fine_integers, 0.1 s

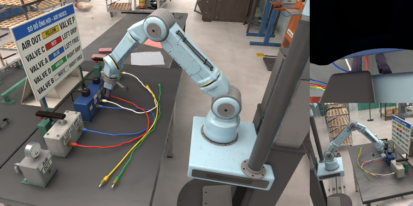R 634 -115 56, 27 1 -96, 0 -100 -1, 26. Base. Camera 199 798 692, 16 -80 -58, -98 -20 0
63430,-11467,5634,-31059,24,-4194,2650,0,0,0

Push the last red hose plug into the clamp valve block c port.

63372,-11481,5932,-31069,29,-4237,2650,3,14,-1
